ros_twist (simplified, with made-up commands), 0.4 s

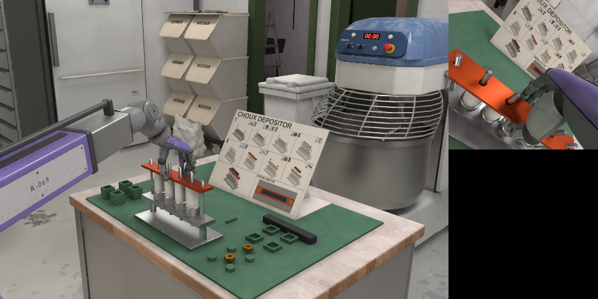R 720 245 1082, 0 0 -100, 100 0 0, 42, tips 15 16 123, 21 74 123, 4 73 124, -12 73 120, -28 83 106. Base. Camera -36 -784 1550, 65 70 -30, 74 -68 0

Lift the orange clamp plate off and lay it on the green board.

twist: {linear: {x: 0.000, y: 0.000, z: 0.000}, angular: {x: 0.00, y: 0.00, z: 0.00}}
gripper: {position: 0.024}
thumb: {thumb_x: 0.002, thumb_y: 0.049, thumb_z: -0.012}
index: {index_x: 0.000, index_y: -0.022, index_z: -0.004}
middle: {middle_x: 0.000, middle_y: -0.009, middle_z: -0.004}
ring: {ring_x: 0.000, ring_y: -0.006, ring_z: -0.002}
little: {little_x: 0.002, little_y: -0.022, little_z: 0.002}
cmd_vel: {linear: {x: 0.000, y: 0.000}, angular: {z: 0.000}}
